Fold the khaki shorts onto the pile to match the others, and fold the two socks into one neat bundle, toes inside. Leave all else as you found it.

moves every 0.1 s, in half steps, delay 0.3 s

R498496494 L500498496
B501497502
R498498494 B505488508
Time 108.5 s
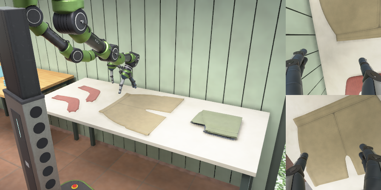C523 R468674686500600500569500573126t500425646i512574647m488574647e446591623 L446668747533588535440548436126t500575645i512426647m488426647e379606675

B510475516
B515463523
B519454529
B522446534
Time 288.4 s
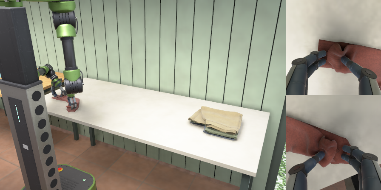C523 R360710690500600500557500418043t500469645i512531647m488528647e397631596 L316710745500600500595500470039t500529645i512473647m488473646e291634667

R500500498 L500500498
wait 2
R500502498
R500504498
R502506498
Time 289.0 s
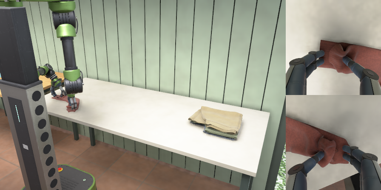C523 R360710689500600500557500418046t500468645i512531647m488531647e397631596 L315710746500600500595500470046t500532645i512469647m488469646e291634667

R502506498
R500506498
R500506498
R500498498
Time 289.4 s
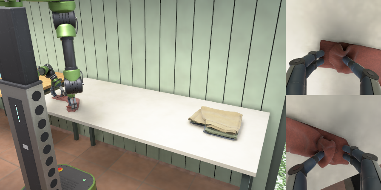C523 R361711689500600500557500418046t500468645i512531647m488531647e397631596 L315710746500600500595500470046t500532645i512469647m488469646e291634667

hold
hold
hold
Rt500501500
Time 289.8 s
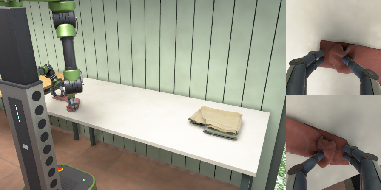C523 R360711689500600500557500418046t500468645i512531647m488531647e397631596 L315710745500600500595500470046t500532645i512469647m488469646e291634667

hold
hold
R500502498
R500504498
R500504498
R500504498
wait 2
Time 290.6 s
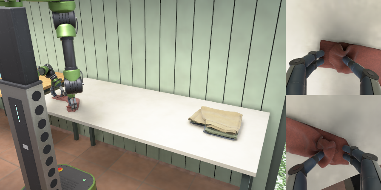C523 R360711689500600500557500418046t500468645i512531647m488531647e397631596 L315710746500600500595500470046t500532645i512469647m488469646e291634667

R500504500t500504499i500496499m500497499
R498506500t500503500i500497500m500497500
R498504502t500505499i500496499m500496499
R498504502t500512497i500491498m500491498
R498504502t500501500i500499500m500499500
R496502502t500505500i500495500m500496500
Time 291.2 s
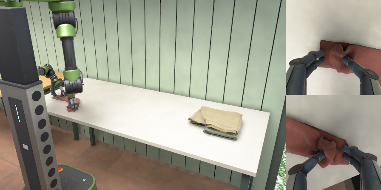C523 R360711689500600500557500418042t500470645i512529646m488529646e397631596 L315710745500600500595500470046t500532645i512469647m488469646e291634667

R496502502t500499502i500500501m500500501
R496502502t500501501i500498500m500498500
R496502502t500509497i500492498m500492498
R496504504t500501502i500497501m500497501
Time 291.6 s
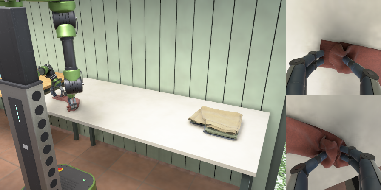C523 R360711690500600500557500418031t500477643i512524646m488525645e396631597 L315710745500600500595500470046t500532645i512469647m488469646e291634667

R496502504t500500502i500498501m500498501
R496502502t500500502i500498501m500498501
R496504502i500496501m500496501
R496504502t500502501i500496500
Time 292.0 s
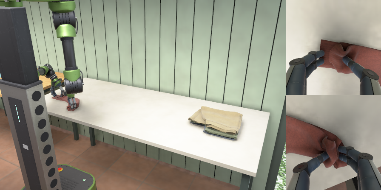C523 R359711691500600500557500418020t500482643i512519645m488520645e396632598 L315710745500600500595500470046t500532645i512469647m488469646e291634667

R496504504i500496500m500496500
R496504504t500502500i500496499m500496499
R496504504t500501501i500497500m500497500
R496504504t500502500i500497499m500497499
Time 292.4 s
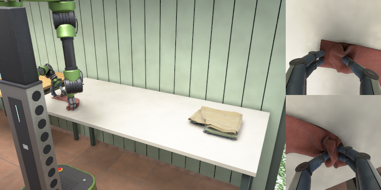C523 R359711692500600500557500418016t500485644i512517647m488518647e396632599 L315710745500600500595500470046t500532645i512469647m488469646e291634667

Rt500509496i500491497m500491497
R496504502t500502501i500496500m500496500
Rt500495502i500497501
R498502500t500498501i500499500m500499500
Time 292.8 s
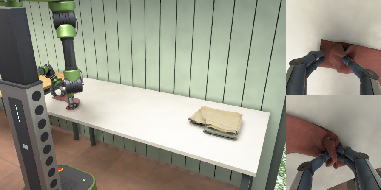C523 R358711692500600500557500418009t500489644i512515646m488515646e396632600 L315710745500600500595500470046t500532645i512469647m488469646e291634667

Rt500508497i500492497m500492497
Rt500502501i500495500m500495500
Rt500496502m500496501
Rt500504498i500494498m500495498
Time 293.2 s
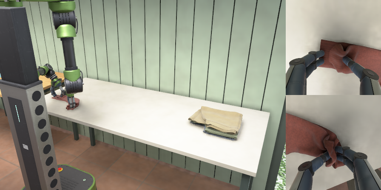C523 R358711693500600500557500418006t500489644i512512646m488512646e396632600 L315710745500600500595500470046t500532645i512469647m488469646e291634667

Rt500516493i500486494m500486494
Rt500499501i500494500m500494500
Rt500505498i500494498m500494498
Rt500515493i500486494m500486494
R500504498t500502499i500496498m500496498
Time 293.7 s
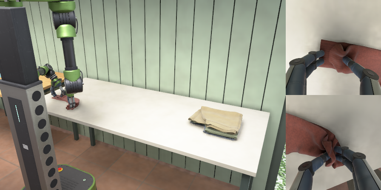C523 R358711693500600500557500418004t500489644i512510646m488510646e396632600 L315710745500600500595500470046t500532645i512469647m488469646e291634667

Rt500511495i500489495m500489495
Rt500520489i500481491m500481491
R500504498t500524486i500478489m500478489
Rt500524487
hold
hold
R500504498
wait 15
R500498498498500500500
R500492500496500498500
R498484502494500498500
R498478506492500497500
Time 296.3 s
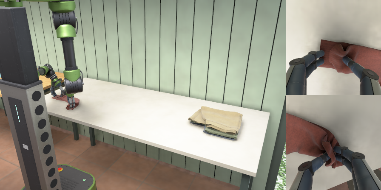C523 R357711693500600500557500418002t500489644i512508646m488509647e396632601 L315710745500600500595500470046t500532645i512469647m488469646e291634667

R498474506492500497500
R498476506490500497500
R496482504492500499500
R496486504492500499500
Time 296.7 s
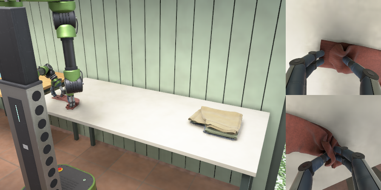C523 R357709694501600497557496418002t500489644i512508646m488509647e395633602 L315710746500600500595500470046t500532645i512469647m488469646e291634667

hold
hold
hold
hold
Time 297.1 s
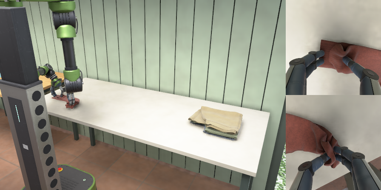C523 R357706695503600491557491418002t500489644i512508647m488509647e394633605 L315710746500600500595500470046t500532645i512469647m488469646e291634667

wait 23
R498494502498500498500 L500494498
R496486506496500498500 L500490498
R495476512490500497500 L500482498
R493470517486500495500 L498478498
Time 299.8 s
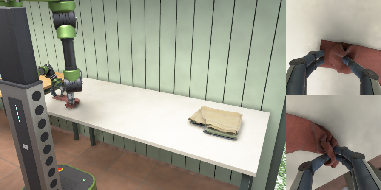C523 R357705695503599490557490419002t500489644i512508647m488509647e394633606 L315710746500600500595500470046t500532645i512469647m488469646e291634667

R491466521481500493500 L496474500
R490466525479500491500 L496474500
R488468529477500492500 L494472500
R488472533477500492500 L492474501
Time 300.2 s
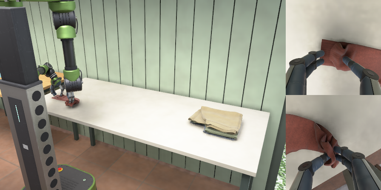C523 R356701697506598484557483419002t500489644i512508647m488509647e392634610 L315707745500600500595500470046t500532645i512469647m488469646e291634666

R490478533478500494500 L486474503
R492482535478500494500 L482474503
R490488535478500494500 L476474508500502500500
R488492535479500491500 L473476510500504500500t500499500i500501500m500501500
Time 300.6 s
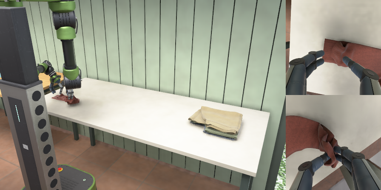C523 R354696702510595471556470423002t500490644i512509647m488509647e388634622 L314702746500600500595500470046t500532645i512469647m488469646e291634666

R487500537479500491500 L467478512m500501500
R487504541479500491500t500522488 L463480515500504500500m500501500
R487510541479500493500 L463482515500504500500m500499500
R489514539482500495500 L465486514500506502500m500500501
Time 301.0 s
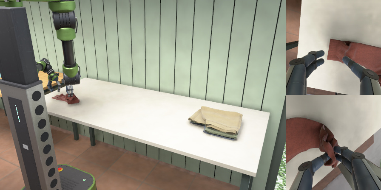C523 R352694708515590458554457427002t500490644i512509647m488510647e383633636 L310698748500600501595500469045t500532645i512469647m488470646e292634667

R490516531486500497500 L473490510m500500501
R493512521492500497500 L480494505m500501500
R497506510496500498500 L490496503500502500500
hold
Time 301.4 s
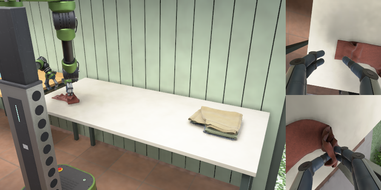C523 R350696716518583447552446434002t500490643i512509647m488510647e378628651 L303695751500600501594500466044t500531645i512470647m488469647e292634670

hold
hold
hold
R498502502
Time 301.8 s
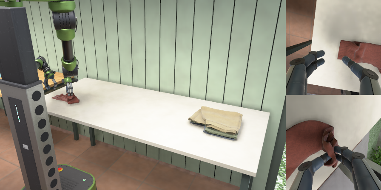C523 R349697718519581444551443435002t500490643i512509647m488510647e376625657 L301695751500600500594500465044t500531645i512470647m488471647e292634671

R499506508498502498500
R497512516496502498500
R495516520494502496500
R496522522494502496500
R496524522494502496500
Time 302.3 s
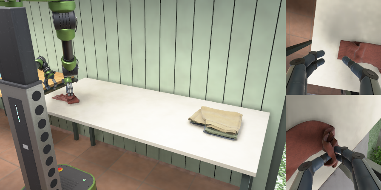C523 R349698719519580444551443436002t500490643i512509647m488510647e375625658 L301695751500600500594500465044t500531645i512470647m488471647e292634671

R497526520496502498500
R497524516496500498500
R497520510498500498500
R496516506498500498500
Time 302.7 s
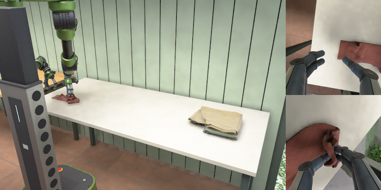C523 R348702723520577440549439438002t500491643i512509647m488510647e372620667 L301695752500600500594500465044t500531645i512470647m488471647e292634671

hold
R500504500
hold
hold
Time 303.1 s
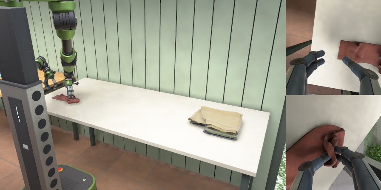C523 R348706725521576438548437439002t500491643i512509647m488510647e370613676 L301695752500600500594500465044t500531645i512470647m488471647e292634671

R502498498
hold
hold
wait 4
R502498498502496502500
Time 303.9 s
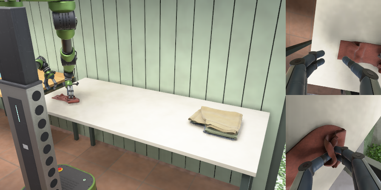C523 R348706726521576438548437439002t500491643i512509647m488510647e369612677 L301695752500600500594500465044t500531645i512470647m488471647e292634671

R504498500506492502500
R506498502508486503500
R508496503510482505500
R508496505510480505500
R508496503510480505500
R508496503510482503500
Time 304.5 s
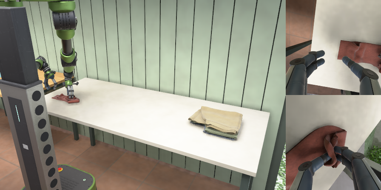C523 R348706726523577441551439439002t500491643i512509647m488510647e370614675 L301695752500600500594500465044t500531645i512470647m488471647e292634671

R506498502508484503500
R504498502
hold
hold
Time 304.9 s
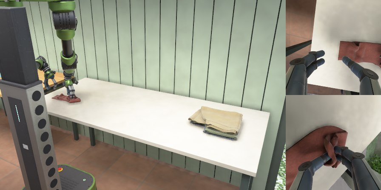C523 R350706727527582449560444442002t500491643i512509647m488510647e371618670 L301695751500600500594500465044t500531645i512470647m488471647e292634671

hold
R498498498510496497500m500478489
R496498498518492495500t500515493i500485492m500484492
R494498498524490492500t500502499i500498497m500497497
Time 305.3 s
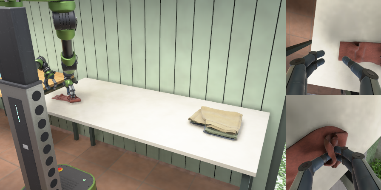C523 R350706728528583452563446444002t500491643i512509647m488510647e372619669 L301695752500600500594500465044t500531645i512470647m488471647e292634671

R494498498524492494500t500494502i500505499m500504499
R494500500522494500500t500486503i500512500m500512500
R492500503518496505500t500491502i500508500m500508500
R492498505517498511500t500488501i500512500m500512500
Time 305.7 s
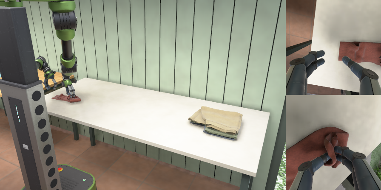C523 R349706729533586462563450441004t500490643i512511646m488511647e372622664 L301695752500600500594500465044t500531645i512470647m488471647e292634671

R492494507517500515500t500496500i500504500m500504500
R494494504517500517500t500490499i500510500m500510500
R492494505515500517500t500497499i500504500m500504500
R490494505513500515500t500490500i500511500m500511500
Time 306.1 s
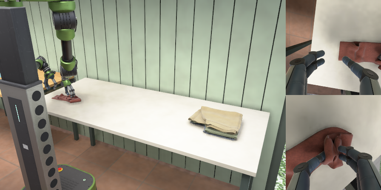C523 R348706730530591472566459437029t500476646i512522646m488522646e373625657 L301695752500600500594500465044t500531645i512470647m488471647e292634671

R491492509513500513500t500496500i500504500m500504500
R491494509511500511500t500489500i500511500m500511500
R490494507509500509500t500491500i500510500m500510500
Ri500508500m500508500
